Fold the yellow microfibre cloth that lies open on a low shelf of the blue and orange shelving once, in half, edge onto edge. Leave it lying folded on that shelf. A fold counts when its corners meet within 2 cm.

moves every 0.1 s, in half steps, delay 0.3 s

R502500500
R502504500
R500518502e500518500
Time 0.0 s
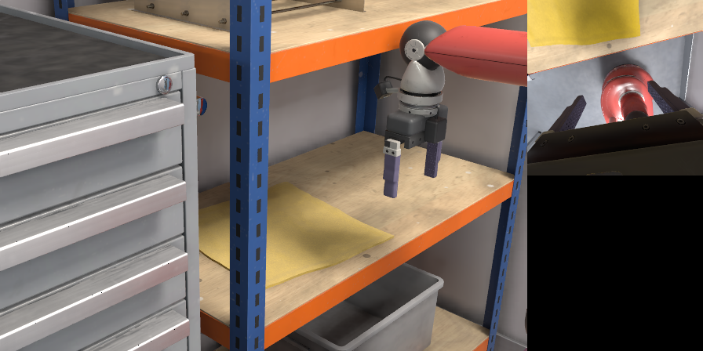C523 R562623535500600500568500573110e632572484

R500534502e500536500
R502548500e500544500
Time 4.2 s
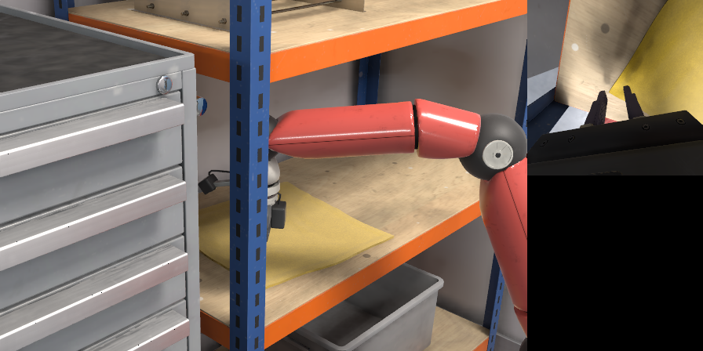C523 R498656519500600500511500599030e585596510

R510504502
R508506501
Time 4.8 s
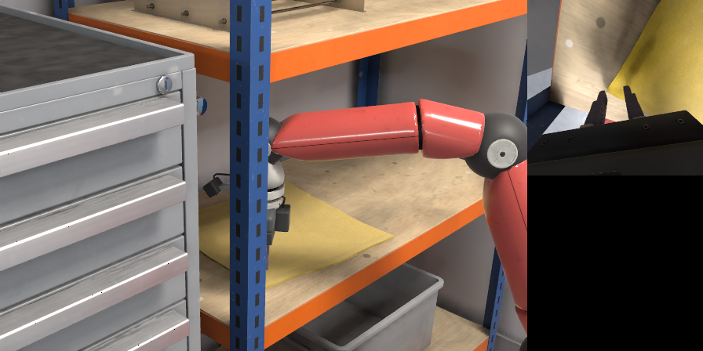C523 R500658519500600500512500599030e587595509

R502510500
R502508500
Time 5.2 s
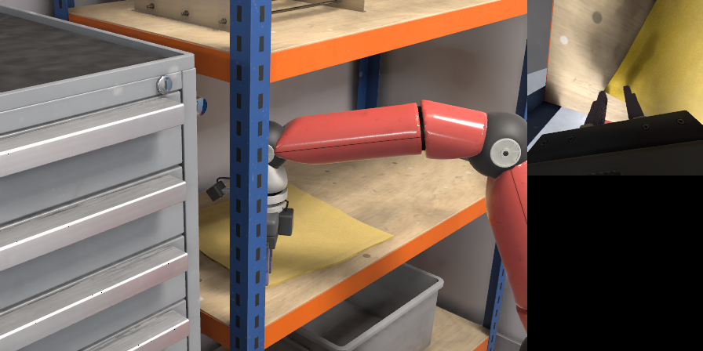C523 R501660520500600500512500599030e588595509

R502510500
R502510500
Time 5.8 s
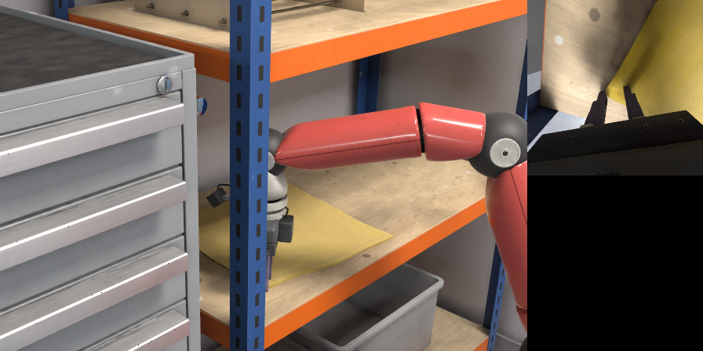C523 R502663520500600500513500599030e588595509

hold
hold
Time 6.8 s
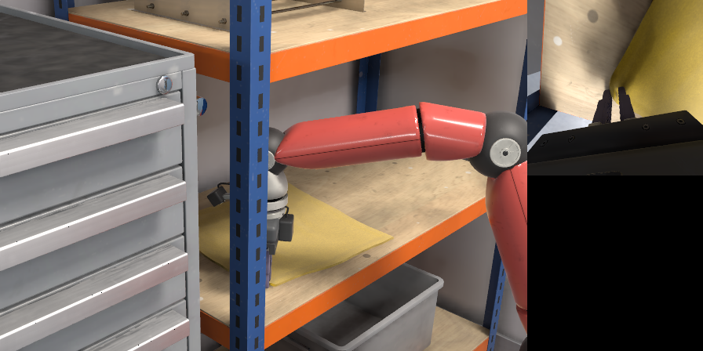C523 R502663520499600500513500599012e588595509

R503502507
R503502507
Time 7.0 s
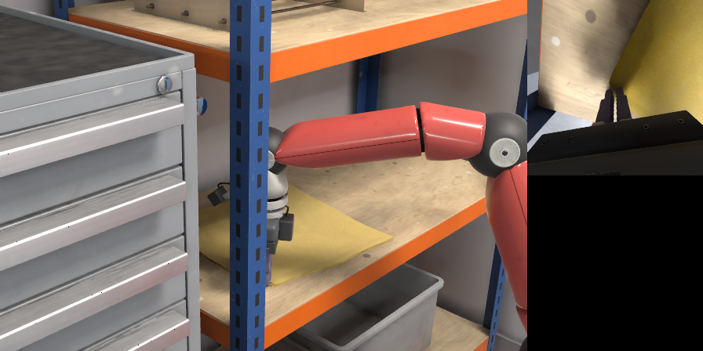C523 R502663521500600500513500599007e588595510

hold
hold
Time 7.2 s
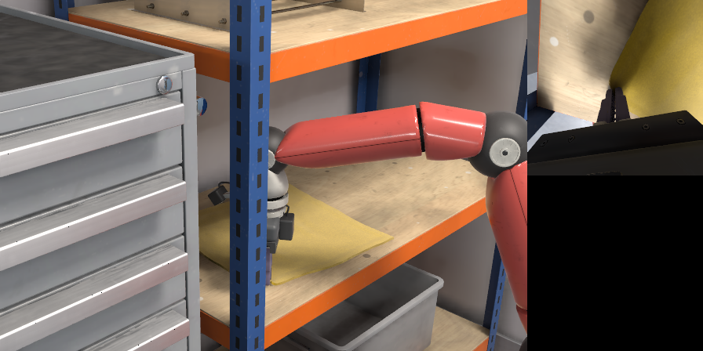C523 R502663522500600500513500599004e588595510

R511482504499506506500
R524464511498512512500
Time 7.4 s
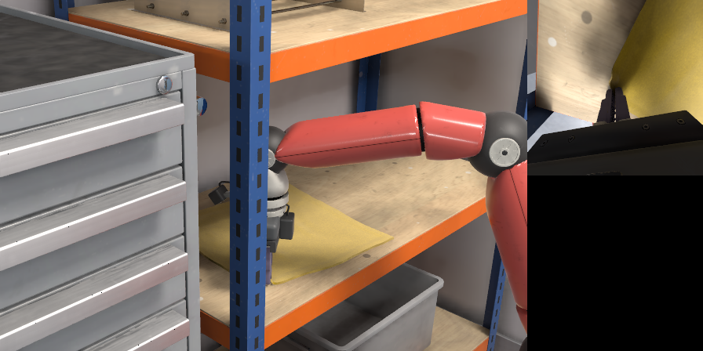C523 R502663522500600500513500599004e588595510

R537444519499518518500
R544436525498524522500
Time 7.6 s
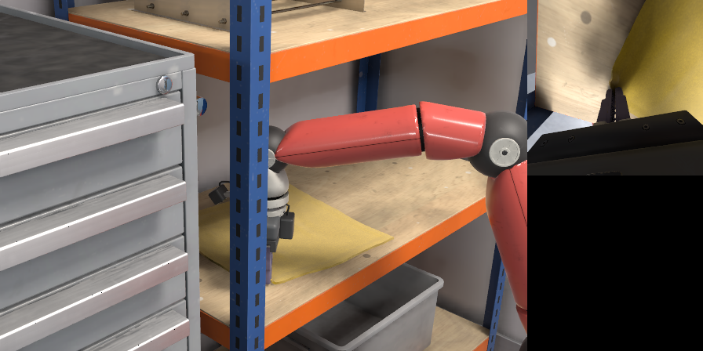C523 R502663522500600500513500599004e588595510

R547436529496534530500
R547442533493542537500
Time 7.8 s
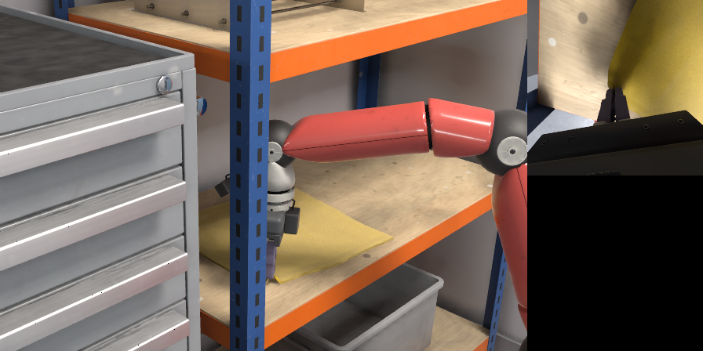C523 R504659524496600499517501599004e593593508

R548446538490546543500
R549448542487546544500
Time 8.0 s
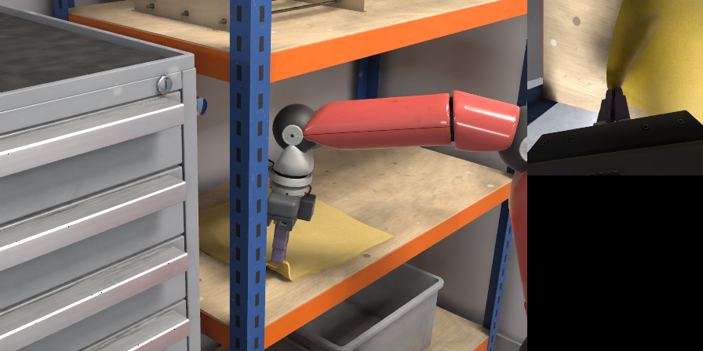C523 R509653526487599499525504597004e601591505

R551452544485546546500
R552456547482544543500
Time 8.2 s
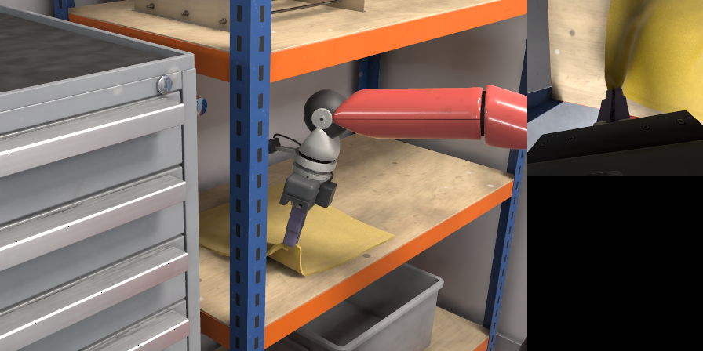C523 R514647530474597500539510591004e611589500

R557464552474544532500
R563474555468546518500
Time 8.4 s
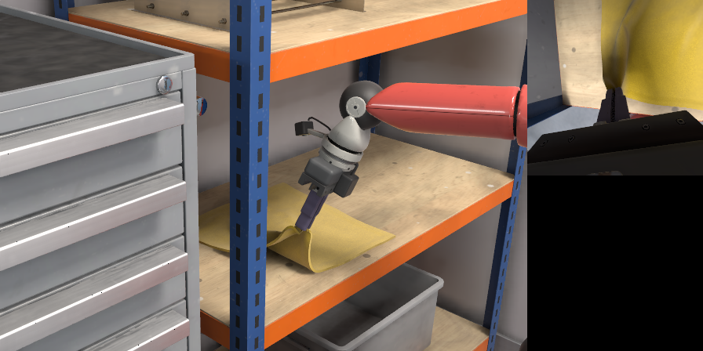C523 R519641534458591502551522583004e620589493

R566486557464548509500
R565494555465548503500
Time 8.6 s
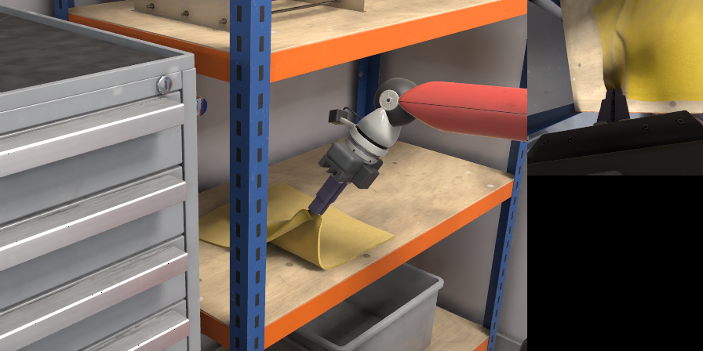C523 R524636539444583504560537572004e628590487

R554498547469540502500
R540500534477528502500
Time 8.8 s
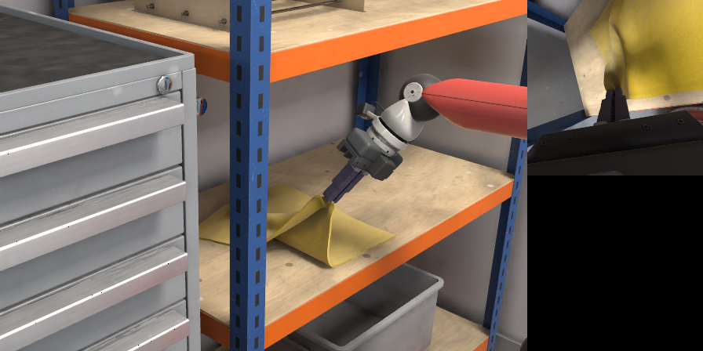C523 R531633545439579504567549555004e631591484

R523500519488516500500
hold
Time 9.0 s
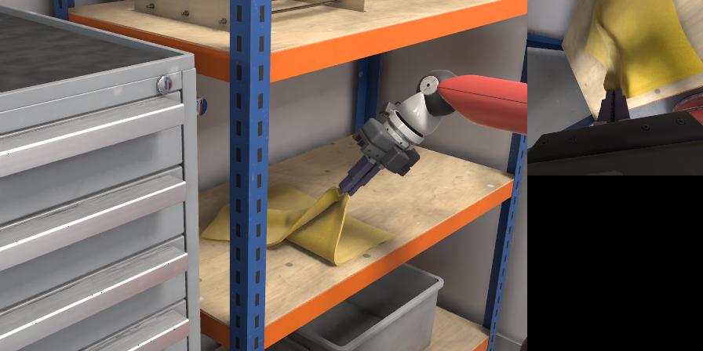C523 R538633551438578504574557535004e632591483

hold
hold
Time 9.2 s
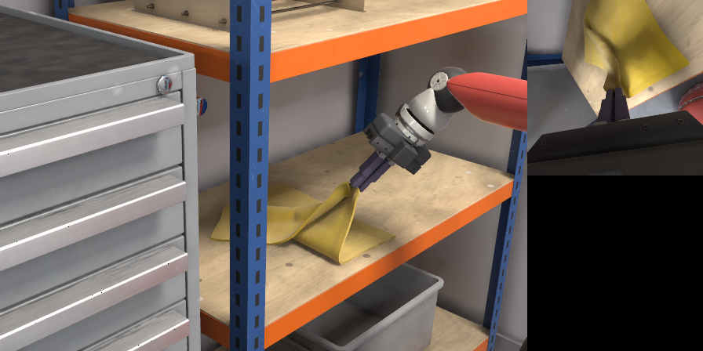C523 R542633555438578504577560522004e631591483

hold
R500500502
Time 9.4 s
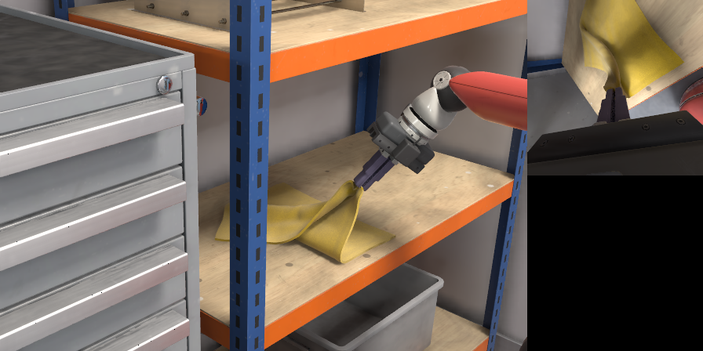C523 R543633556438579505578560518004e631591483

hold
hold
R500500500
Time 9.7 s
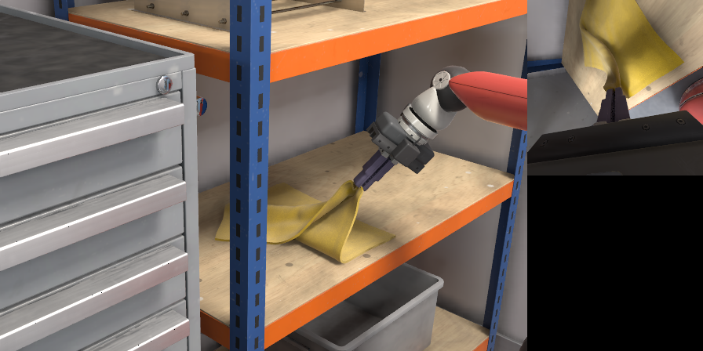C523 R543633556439579505578560519004e631591483

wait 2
R502500500498502502500
R505502505489512502500
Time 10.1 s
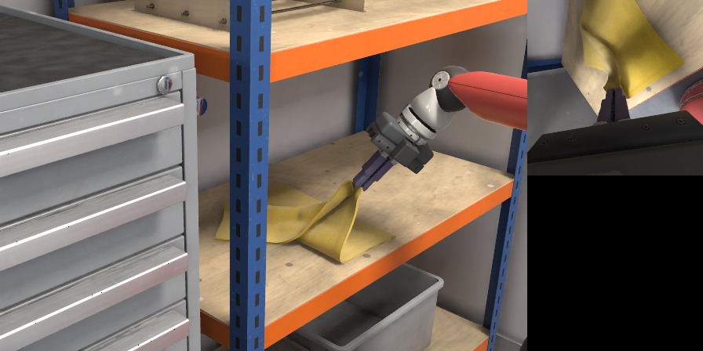C523 R543633556439579505578560519004e631591483

R510504512482520501500
R519518520475522493500
R529534528472518487500
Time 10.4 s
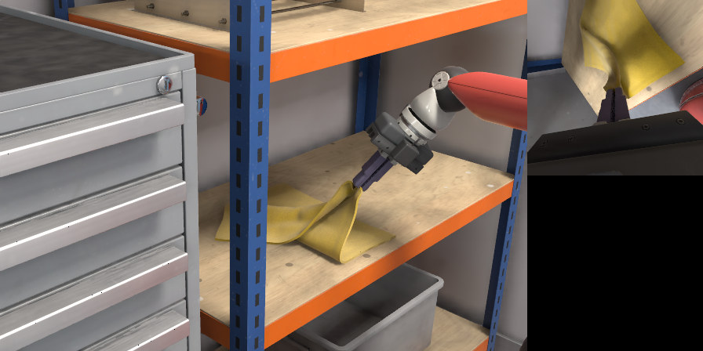C523 R543633556438579505578560518004e631591483

R535548529471510482500
R536554527473502481500
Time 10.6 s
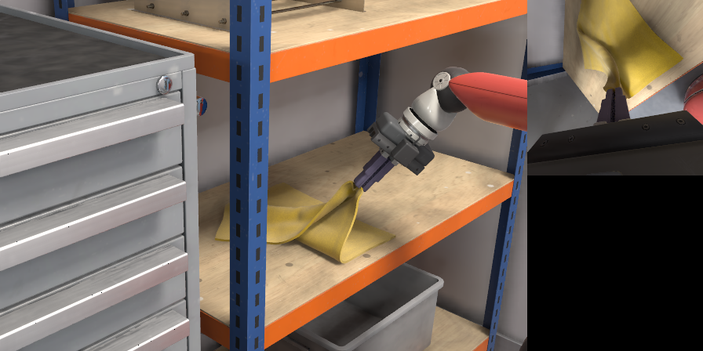C523 R544633557438579504579561508004e630591484

R532560522476498485500
R529562518477496494500
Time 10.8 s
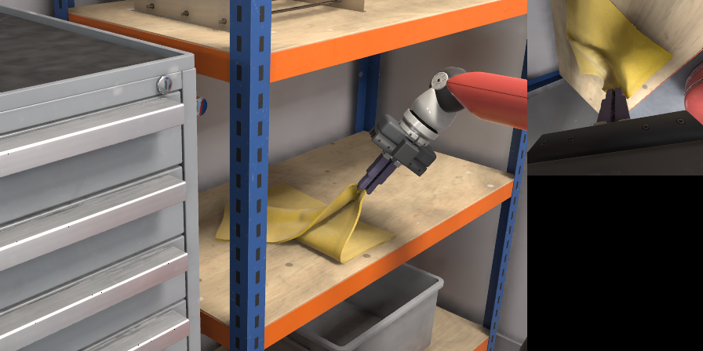C523 R547637559442582500582557496004e628590487

R524552513480494498500
R517538509486496499500
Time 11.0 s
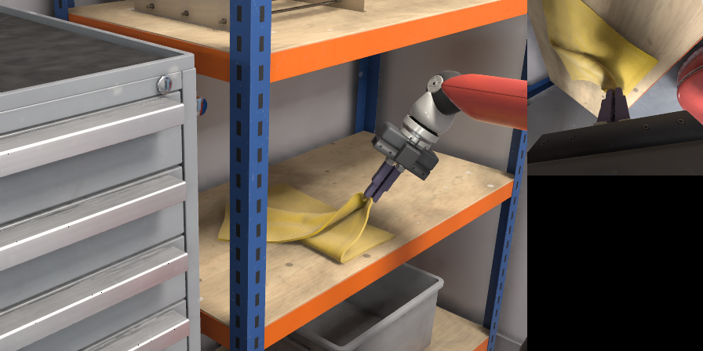C523 R550643562448585492585551490004e624589492

R509522504
R504506501498500500500
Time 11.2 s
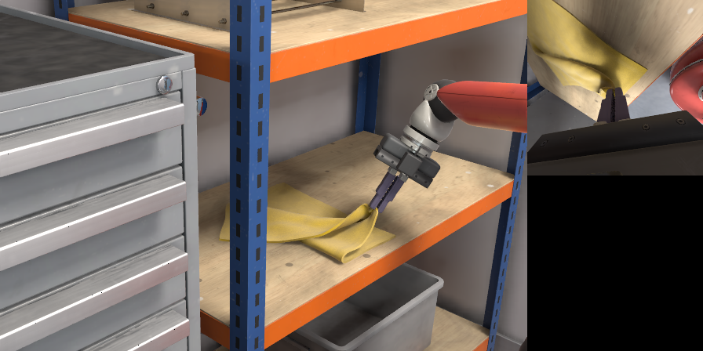C523 R553650564451586484587547487004e621589497

hold
R500498500
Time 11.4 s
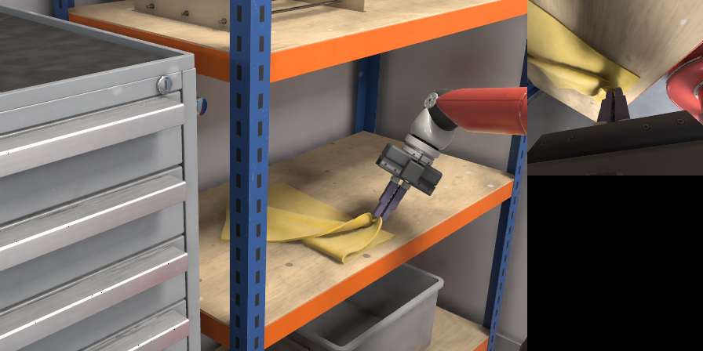C523 R555654565452585478587546486004e619589500

R500500500500500502526
hold
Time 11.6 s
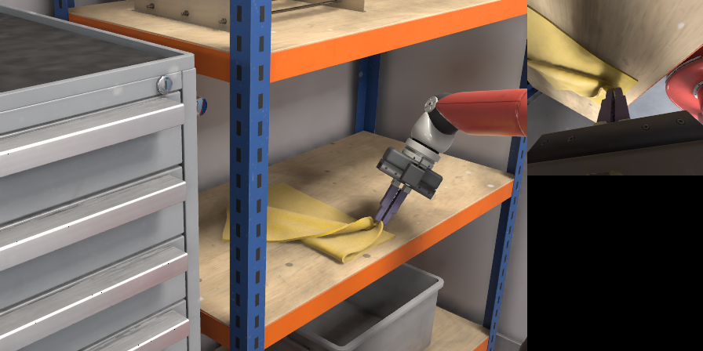C523 R555655566452584477587546485004e618589501

R502498500500500500500
hold
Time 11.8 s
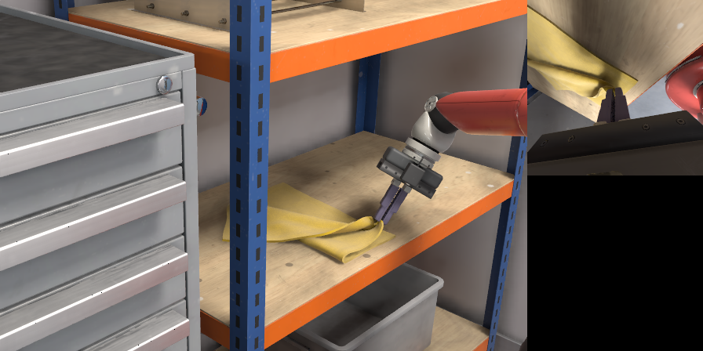C523 R555655566452585477588546485004e618589501

hold
R507482505
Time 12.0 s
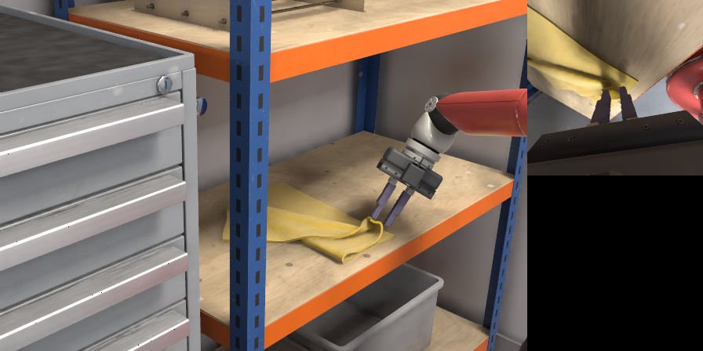C523 R555655566451584477587547485030e618589501

R514462513500498500500
R495458513510486502500
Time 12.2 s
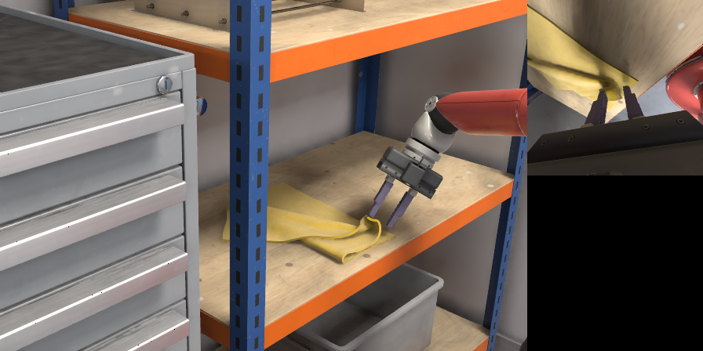C523 R555655566451584477587546485030e618589501

R464466507521470506500
R435476498529456508500
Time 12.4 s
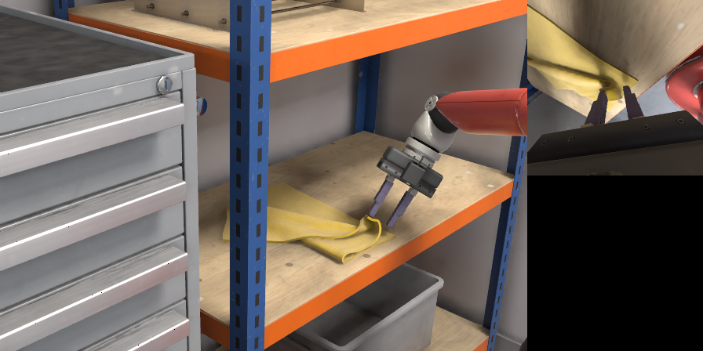C523 R556654566451584477587546485030e618589501

R418486494535448507500
R410492493537444507500
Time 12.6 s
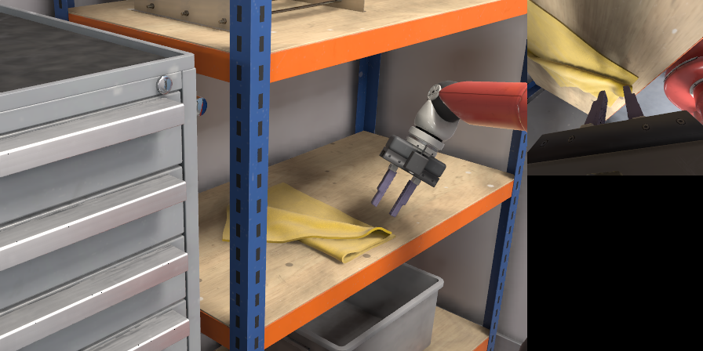C523 R556649568452585477588547490030e618589501

R408492491535442507500
R406496490534442502500
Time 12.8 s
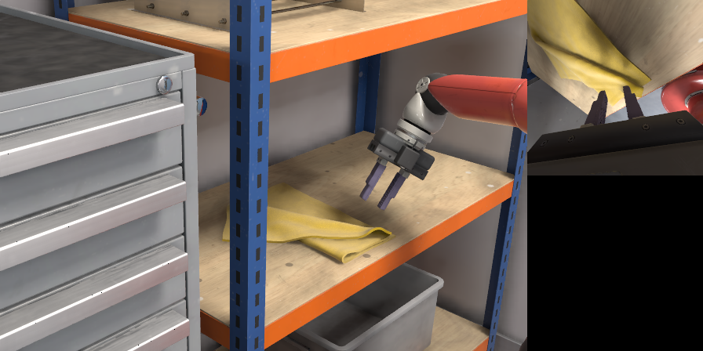C523 R549646568453586479586550509030e616589503

R402500491535444499500
R398506491534444494500
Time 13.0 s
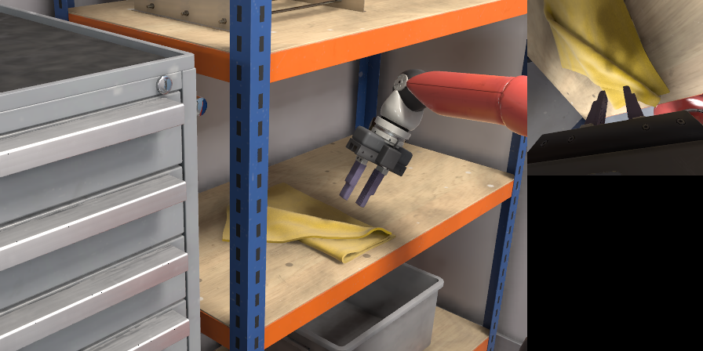C523 R539646567455587481581548534030e613589505

R394510490532442490500
R392514492531442486500
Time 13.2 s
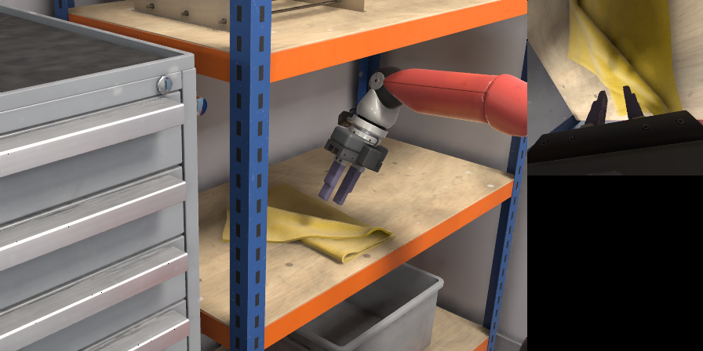C523 R529645566458589483570543557030e609590509

R392514492527442485500
R394514490525444484500
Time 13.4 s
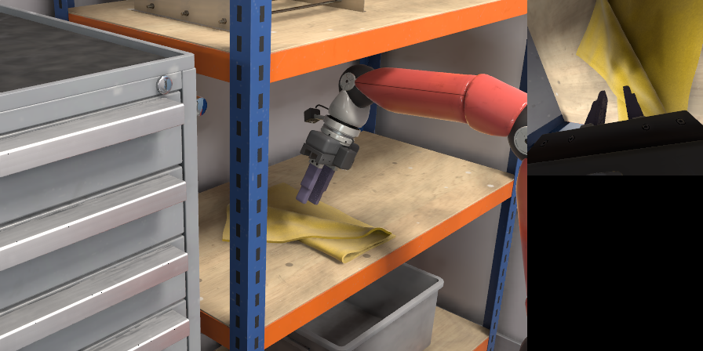C523 R518646565464592486557533575030e602592513

R398514491521446484500
R416510492517454485500
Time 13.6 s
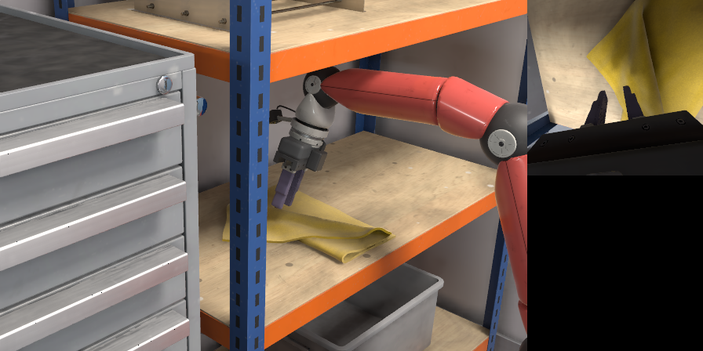C523 R506648564472595490540521589030e593595518

R438508496512466490500
R468502498507480495500
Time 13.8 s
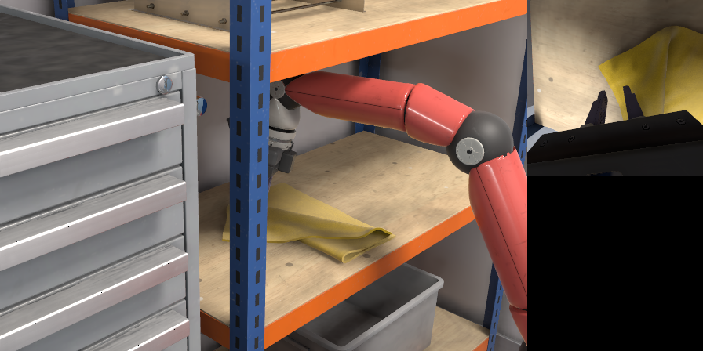C523 R494649563480598494521510597030e581601522

R490500500
hold
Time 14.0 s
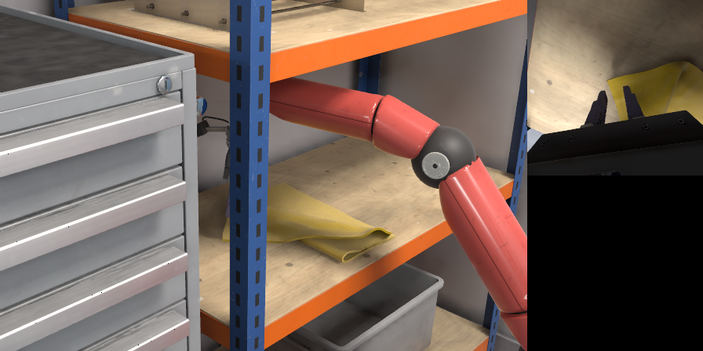C523 R484651562487599497503503600030e570608526

hold
hold
